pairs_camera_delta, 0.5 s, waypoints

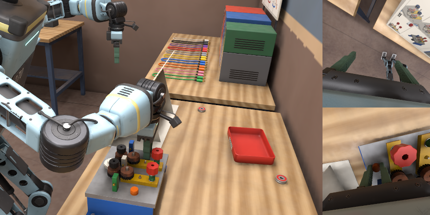R -42 142 988, -5 89 45, -16 43 -89, 21. L -203 -234 1441, -6 89 45, 12 45 -89, 110. Base. Camera 654, 6 -89 -45

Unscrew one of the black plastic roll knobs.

R: position x=+0 y=-4 z=-3 grip=+13 | L: position x=+0 y=+0 z=+0 | base forward=+0 left=+0 turn_left=+0.0
